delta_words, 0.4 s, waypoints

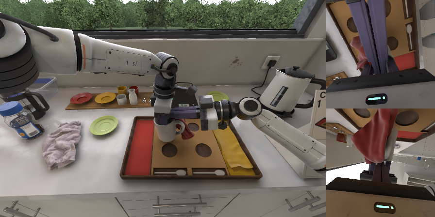R 11 307 348, -96 23 17, -17 0 -99, 1. L 7 389 349, 1 100 0, -16 0 -99, 36. Base. Head -3 39. Camera 466, 0 63 78, 100 0 0

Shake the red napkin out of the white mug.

R left 6 tipaway 0 close 1 L right 5 up 1 near 1 tipaway 0 open 33 B500500500
